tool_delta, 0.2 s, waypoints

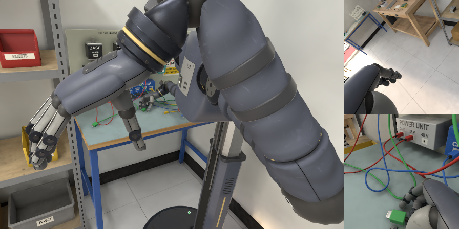R -124 651 1311, -24 75 -62, -93 0 36, 19, tips 15 23 125, 15 72 125, 6 43 74, -10 40 66, -22 39 59. L -87 184 248, 0 100 0, 97 0 22, 96, tips 15 12 123, 21 -106 124, 4 -106 125, -13 -107 122, -28 -104 102. Base. Camera 666, 4 46 89, 100 -9 0

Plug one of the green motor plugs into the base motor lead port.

R498500501500500500501t500499500i500500500m500501500r500500500l500500500 L500500500 B500500500
